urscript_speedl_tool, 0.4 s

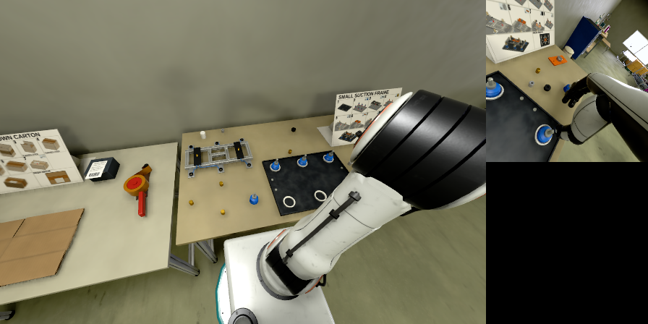R 572 603 413, -1 100 0, 94 1 35, 58, tips 21 27 177, 34 106 178, 9 106 178, -14 58 91, -31 56 82. Base. Camera 726, 0 78 63, 100 0 0

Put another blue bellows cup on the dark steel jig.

speedl(in_tool([-0.014, 0.215, 0.000, 0.00, 0.00, -0.23]), a=5)
rq_move(143)
set_thumb([0.000, 0.000, 0.000])
set_index([0.000, 0.000, 0.000])
set_middle([0.000, 0.000, 0.000])
set_ring([0.000, -0.002, 0.003])
set_little([0.001, 0.000, 0.002])
set_base([0.000, 0.000, 0.000])
